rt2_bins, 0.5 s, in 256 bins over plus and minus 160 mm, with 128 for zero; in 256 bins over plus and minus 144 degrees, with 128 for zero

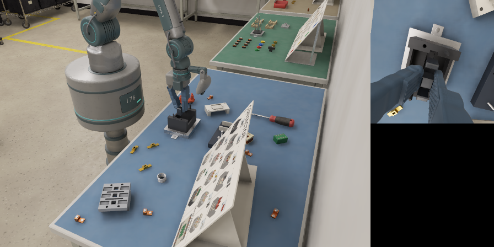R 463 -24 100, 3 0 -100, 99 13 3, 15. Base. Camera 1029 -874 732, -45 69 -57, 84 54 -2

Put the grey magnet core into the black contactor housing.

0 128 127 93 128 129 128 255 128 128 128
